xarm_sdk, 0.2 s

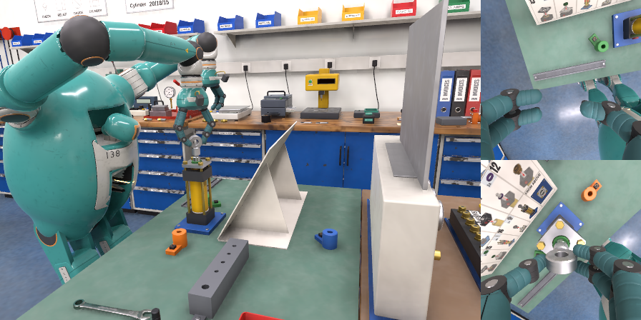R 404 3 261, 1 -3 -100, -70 -71 2, 30, tips 0 -24 145, 12 23 146, -12 23 146. L 331 277 306, 0 0 -100, -25 -97 0, 41, tips 0 30 129, 12 -28 130, -12 -28 130. Base. Camera 850 -850 457, -33 91 -26, 94 33 -4
right.set_servo_cartesian([404.1, 2.5, 260.6, 179.1, -1.4, -44.6])
right.set_gripper_position(202)
right.move_thumb(0.0, -24.4, 145.1)
right.move_index(11.5, 22.7, 146.3)
right.move_middle(-11.5, 22.7, 146.4)
left.set_servo_cartesian([330.6, 277.4, 306.3, 180.0, 0.1, -14.5])
left.set_gripper_position(276)
left.move_thumb(0.0, 29.6, 129.1)
left.move_index(11.5, -28.3, 130.5)
left.move_middle(-11.5, -28.4, 130.3)
base.move(0.0, 0.0, 0.0)

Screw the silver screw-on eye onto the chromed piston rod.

right.set_servo_cartesian([404.2, 3.9, 260.5, 179.1, -1.4, -52.6])
right.set_gripper_position(104)
right.move_thumb(0.0, -12.0, 140.7)
right.move_index(11.5, 13.1, 143.5)
right.move_middle(-11.5, 12.3, 143.5)
left.set_servo_cartesian([330.5, 277.4, 306.4, 180.0, 0.1, -14.5])
left.set_gripper_position(278)
left.move_thumb(0.0, 29.5, 129.1)
left.move_index(11.5, -28.4, 130.4)
left.move_middle(-11.5, -28.5, 130.3)
